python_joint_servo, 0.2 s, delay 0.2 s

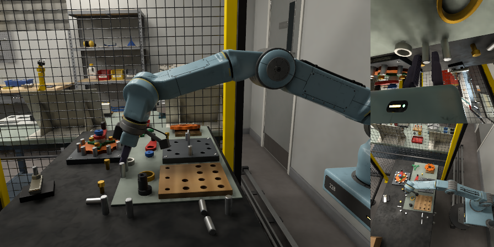R joints -1 60 1 45 -19 64 -15, 819 22 35, 34 0 -94, -1 100 0, 23. Torso joints 586. Base. Camera 685 692 318, -5 -96 -27, -100 6 -3
arm.servo_j([-0.025, 1.048, 0.018, 0.790, -0.332, 1.118, -0.268])
arm.gripper.move(0.023)
torso.move(0.586)
base.move(0.000, 0.000, 0.000)

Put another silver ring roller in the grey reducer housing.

arm.servo_j([-0.025, 1.050, 0.019, 0.795, -0.330, 1.108, -0.264])
